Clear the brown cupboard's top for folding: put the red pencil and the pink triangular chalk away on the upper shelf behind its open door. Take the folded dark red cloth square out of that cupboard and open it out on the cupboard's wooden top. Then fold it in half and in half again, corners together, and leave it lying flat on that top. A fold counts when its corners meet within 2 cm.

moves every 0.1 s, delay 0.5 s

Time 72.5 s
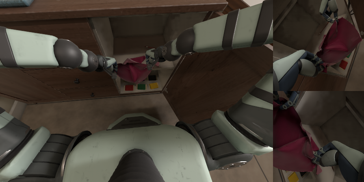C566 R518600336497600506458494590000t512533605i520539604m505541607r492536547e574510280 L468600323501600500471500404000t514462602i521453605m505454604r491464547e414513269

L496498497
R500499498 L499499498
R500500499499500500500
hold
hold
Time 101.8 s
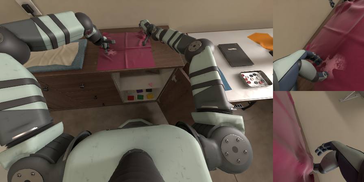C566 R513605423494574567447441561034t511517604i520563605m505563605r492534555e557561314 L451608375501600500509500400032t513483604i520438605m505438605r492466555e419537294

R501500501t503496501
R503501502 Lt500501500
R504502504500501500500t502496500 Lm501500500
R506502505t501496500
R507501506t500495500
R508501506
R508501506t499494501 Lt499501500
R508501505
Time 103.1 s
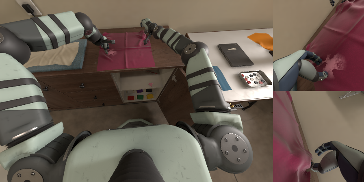C566 R517605426495575566448441562034t514517604i520563605m505563605r492534555e555565315 L451608375501600500509500400031t513483605i520439605m506438605r492466555e420537294

R502501499 Lt499502500i500499500
Rt499495500
hold
R502500498
R505497497500499499500
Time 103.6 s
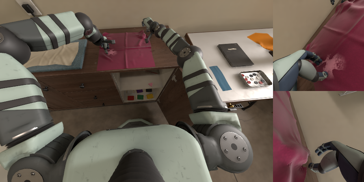C566 R519605429495575566448441562035t513516604i520563605m505563605r492534555e553569315 L451608375501600500509500400031t513483604i520439605m505438605r492466555e420537294

R508492496500498497500 Lm501500501
R510487494499497496500 L499502498i501500501
R510484491497495495500t500502500 L496502498
R512487487496492494500t501504500 L491502498
R512490484495491493500 L485503497t500499500
R512493481494490492500 L481503497
R510494481494490492500 L480503497m499499500
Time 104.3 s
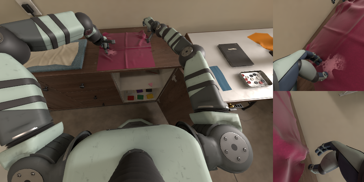C566 R521604428495575566446442561038t512512604i520563605m505563605r492534555e555567315 L451608375501600500509500400032t512483604i520439605m505439605r492466555e419537294

R508496484495492494500 L483503497i499499499
R506498489497495496500 L489502497
R503499494 L494502498t501500500
hold
hold
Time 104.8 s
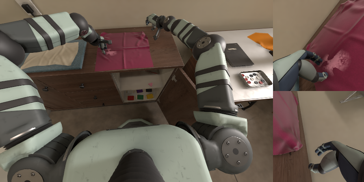C566 R527598422496580560432454557036t513515604i520563605m505563605r492534555e563555313 L446608374501600501509501400032t512484604i521439606m506439606r492466555e416537293

hold
Li500501500
R500498498 L499501499t499500500
R500493498e498498501 L499495498e501497502
R500485499e498491501 L499487498m500498500e501489502
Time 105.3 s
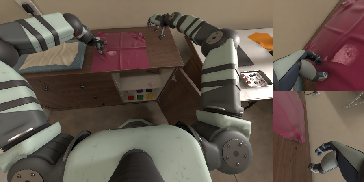C566 R529597417496583555425461553036t513515604i520563605m505563605r492534555e567551311 L441608374501600500509500400032t513483604i520438605m505439605r492466555e413537291

R499476499e498484501 L500477499m500499500e502481502
R500474498e498481501 L501474499m500501500e502479502
R500476497e497481501 L501475499m500501500e502479502
R500478498e497483502 L500478499e502481502
R500479499e497485502 L500480499e502482502
R500481499e498486502 L500481499e502483503
R500483498e498486502 L500482499e502483503
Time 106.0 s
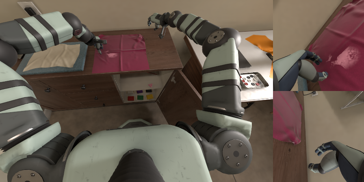C566 R529596417496583555425461553036t513515604i520563605m505563605r492534555e567551310 L441608374501600500509500400033t513483604i520439605m505437605r492466555e413538290

R500487498e498488503 L500487499e501486504
hold
L500499499
hold
hold
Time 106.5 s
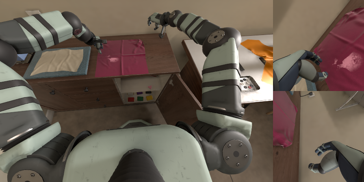C566 R529596417496583555425461553036t513515604i520563605m505563605r492534555e567551310 L441607374501600500509500400032t512483604i520439605m505438605r492466555e413538290

hold
R499499493498501500500t500501500 L499500495
R497502487497503501500 L499501493
R495505477495507502500 L498503488
R493508467493510503500m500499500 L498504484
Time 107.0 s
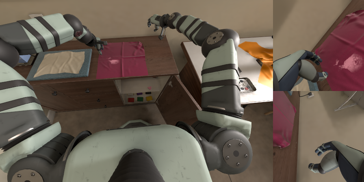C566 R529598417496583555425461553036t513515604i520563605m505563605r492534555e567551311 L441609374501600500509500400032t512483604i520439605m505438605r492466555e413538291

R492509458491513503500i500499500 L497505480
R491511454489514503500i501500500 L497506478
R489512453488515503500t500501500i500499500 L497507477
R487512454488515504500t500501500 L498507477
R486512454489515504500 L498507477
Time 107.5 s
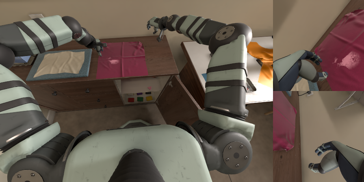C566 R528600410498586551430463560035t513516604i520563605m505563605r492534555e569546308 L441610370501600500509500400032t512483604i520439605m505438605r492466555e411538289

R488513453488515503500e494489495 L497508477
R490512453488515503500 L497508477
R492513453488515504500 L497507476500501501500
R492513454489515504500 L497506476
R491515454489514503500 L497507477e488506492
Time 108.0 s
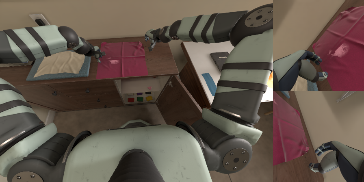C566 R522606387502594533451472583033t513516604i520562605m505562605r492534555e572533302 L439614360501600500509500400032t512483604i520439605m505438605r492466555e404537285

R492516457490513503500 L498509479
R493517463492511502500 L498510481
R495517471494507501500 L498509486
R496515479496504501500 L499508490
R498511487497503500500 L500507494
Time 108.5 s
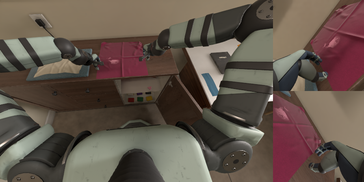C566 R517614362502599513477488596033t513516604i520562605m505562605r492534555e568527300 L437618348500600500508501400032t512483604i520439605m505438605r492466555e398537280

R500507493 L500504497
R501503496 L500501498
hold
R501499499 L501499499
hold
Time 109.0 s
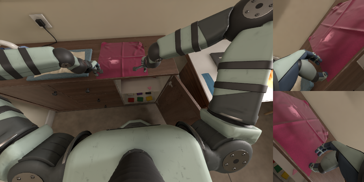C566 R513622346500600501491499600033t513516604i520562605m505562605r492534555e561527301 L436623340500600500508500400032t512483604i520439605m505438605r492466555e394540277

hold
hold
R501499500 L502499499
hold
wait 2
R501503501 L501502501
